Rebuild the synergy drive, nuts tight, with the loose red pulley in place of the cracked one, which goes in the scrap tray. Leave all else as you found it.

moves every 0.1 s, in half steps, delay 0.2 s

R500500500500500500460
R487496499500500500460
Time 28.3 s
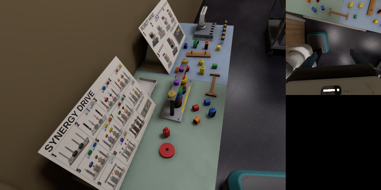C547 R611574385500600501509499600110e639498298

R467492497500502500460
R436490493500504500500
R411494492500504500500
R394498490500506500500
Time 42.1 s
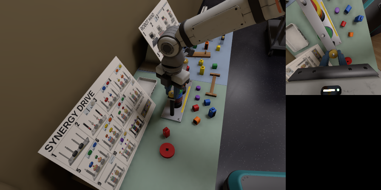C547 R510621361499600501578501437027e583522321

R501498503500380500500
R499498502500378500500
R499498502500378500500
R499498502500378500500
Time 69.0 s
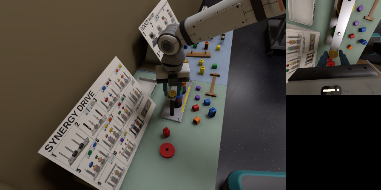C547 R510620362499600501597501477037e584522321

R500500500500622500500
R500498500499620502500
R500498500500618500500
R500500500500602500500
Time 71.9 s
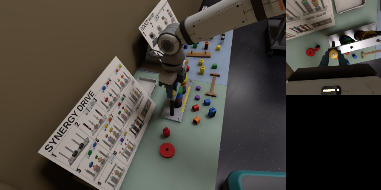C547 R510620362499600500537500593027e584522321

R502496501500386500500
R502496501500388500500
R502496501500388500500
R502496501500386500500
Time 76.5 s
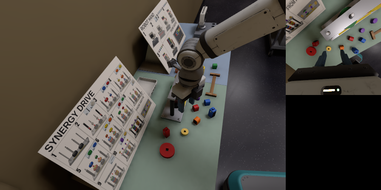C547 R522622354499600501586501551046e592515317

R514466609500582500500
R513476611500582500500
R513484611500580500500
R514492614500574500500
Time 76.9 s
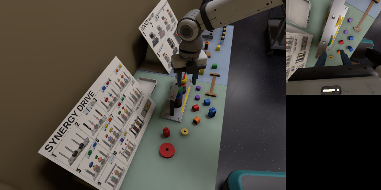C547 R525614375499600500600501496046e594517326

R514496614501568498500
R513502611501560498500
R512508604502552501500
R511522580502536501500
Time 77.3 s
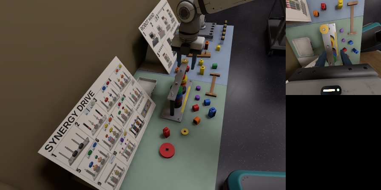C547 R529612397499600500586501448046e592525338

R506532550502522501500
R502540522
R499538508502504501460
R502524501500500500460
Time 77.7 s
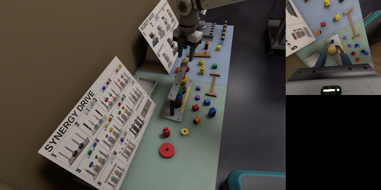C547 R530617411499600500571501430046e590532346

R501508498500500500460
R501500498500500500465
hold
hold
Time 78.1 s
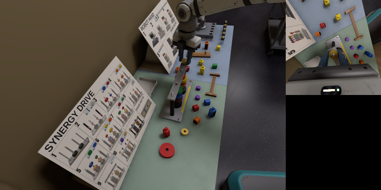C547 R531621412499600501571501430028e590533347

hold
hold
R500500500500474500500
R500500500500448500500
R500500500500418500500
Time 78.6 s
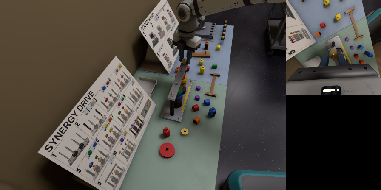C547 R530621412499600501574501433027e590533347

R500500500500400500500
R500500500500390500500
R500500500500390500500
R501500498500388500500
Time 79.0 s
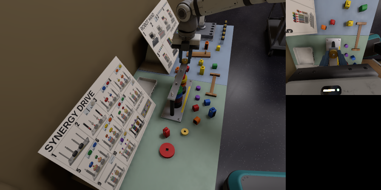C547 R530621412499600501600501491027e590534347

R501500498500388500500
R501500498500388500500
R501500498500388500500
R501500498500388500500
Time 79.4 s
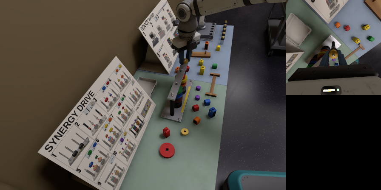C547 R530621412499600501578500563027e590533347

R501500498500388500500
R503500499500388500500
R502500501500388500500
R502500501500390500500
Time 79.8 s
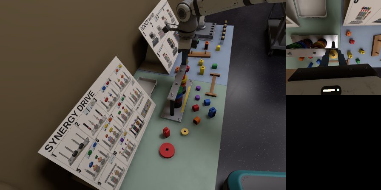C547 R530621412499600501512500599027e590533347

R502500501500390500500
R502500501500388500500
R502500501500388500500
R502498501500388500500
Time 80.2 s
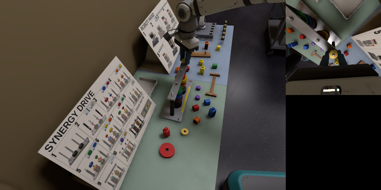C547 R530621412499600500440499580027e590533347

R502498501500388500500
R502498501500388500500
R502498501500392500500
R502498501500406500500
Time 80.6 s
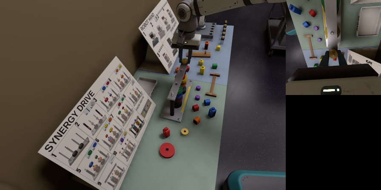C547 R530621411499600500401499515027e590533346

R502500501500428500500
R500500500500458500500
hold
hold
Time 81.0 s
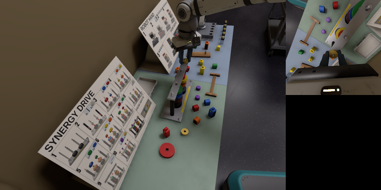C547 R530621411499600500406499465027e590533347

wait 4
R499502502
hold
hold
R499502502500500500510
hold
hold
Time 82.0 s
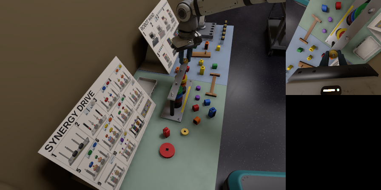C547 R530621411499600500407499464027e590533347

hold
R501498498500514500500
R500498500500540500500
R500498500500570500500
